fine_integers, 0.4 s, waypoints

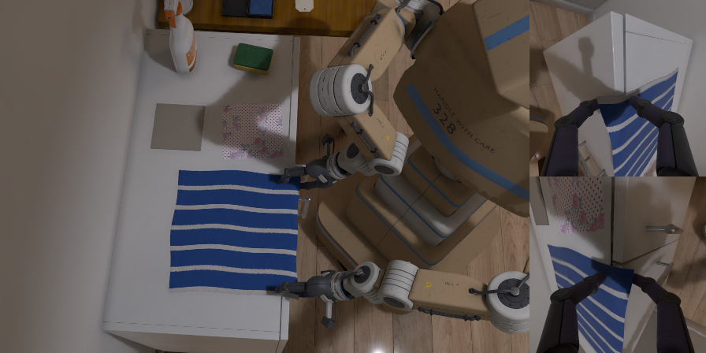R 387 -225 1, 44 -43 -79, -56 55 -62, 35, tips 0 -26 146, 0 26 147. L 574 -35 -1, 49 -48 -73, 52 -51 68, 35, tips 0 25 146, 0 -26 147. Camera 755 81 1331, -23 -26 -94, -75 67 0
38678,-22471,87,-10598,25366,-8743,3493,0,-2593,14601,0,2561,14654,57407,-3502,-105,22346,9299,3698,3478,0,2506,14629,0,-2631,14664

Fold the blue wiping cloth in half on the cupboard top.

38321,-22112,469,-10603,25366,-8747,2034,0,-1787,14599,0,1778,14654,57086,-3193,363,22345,9294,3698,1879,0,1545,14628,0,-1851,14663
